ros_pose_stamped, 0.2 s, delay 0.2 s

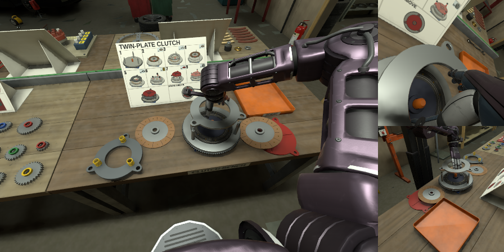R 492 -202 996, -23 -2 -97, 83 -53 -18, 81, tips 33 8 105, 22 114 89, 4 116 97, -13 108 95, -32 103 71. Base. Head -13 52. Camera 126 -20 1432, 60 -14 -79, -23 -97 0
pose: {position: {x: 0.4922, y: -0.2024, z: 0.9962}, orientation: {x: -0.867, y: -0.485, z: 0.104, w: 0.047}}
gripper: {position: 0.0806}
thumb: {thumb_x: 0.0328, thumb_y: 0.0079, thumb_z: 0.1050}
index: {index_x: 0.0224, index_y: 0.1135, index_z: 0.0893}
middle: {middle_x: 0.0042, middle_y: 0.1155, middle_z: 0.0974}
ring: {ring_x: -0.0128, ring_y: 0.1085, ring_z: 0.0949}
little: {little_x: -0.0321, little_y: 0.1031, little_z: 0.0712}
base: {forward: 0.0000, left: 0.0000, turn_left: 0.000}
head: {pan: -0.231, tilt: 0.907}

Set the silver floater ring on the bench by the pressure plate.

pose: {position: {x: 0.4917, y: -0.2019, z: 1.0012}, orientation: {x: -0.867, y: -0.485, z: 0.102, w: 0.044}}
thumb: {thumb_x: 0.0383, thumb_y: -0.0237, thumb_z: 0.0939}
index: {index_x: 0.0225, index_y: 0.1163, index_z: 0.0861}
middle: {middle_x: 0.0031, middle_y: 0.1287, middle_z: 0.0852}
ring: {ring_x: -0.0197, ring_y: 0.1200, ring_z: 0.0840}
little: {little_x: -0.0320, little_y: 0.1032, little_z: 0.0712}
